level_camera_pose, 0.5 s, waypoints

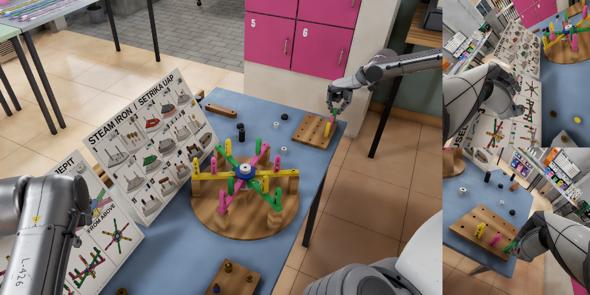R 401 731 1041, 0 100 0, -88 0 48, 0, tips 17 39 134, 18 61 135, 7 47 73, -11 44 64. L -288 560 405, 0 100 0, 7 0 -100, 32, tips 15 -27 134, 25 -75 135, 7 -75 135, -11 -44 71. Base. Camera 804, -1 66 76, 100 2 0
R600683510500600500412500548000t500500500i500500500m500500500r500500500 L428640351500600500507500400032t500500500i500500500m500500500r500500500 B500500500

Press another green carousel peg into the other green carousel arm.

R600673510500600500412500548000t503527489i505475488m500501495r500502497 Lt500501500i500501500
